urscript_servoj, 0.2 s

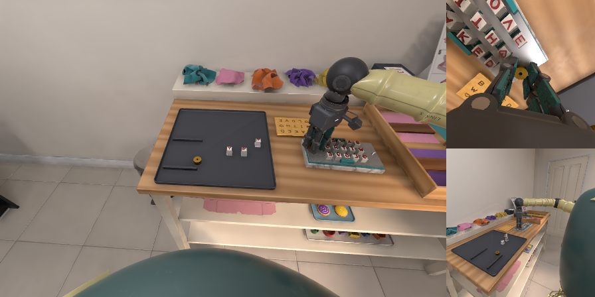R joints 98 40 89 114 97 92 -158, 653 -78 896, 0 0 -100, -79 61 0, 22. Torso joints 505. Camera 124 29 1353, 63 26 -73, 37 -93 0
servoj([1.7065, 0.7002, 1.5616, 1.9961, 1.6946, 1.6009, -2.7618])
rq_move(205)
set_torso([0.505])

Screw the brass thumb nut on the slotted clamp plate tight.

servoj([1.7212, 0.6984, 1.5467, 1.9952, 1.7035, 1.5920, -2.3235])
rq_move(221)
set_torso([0.503])
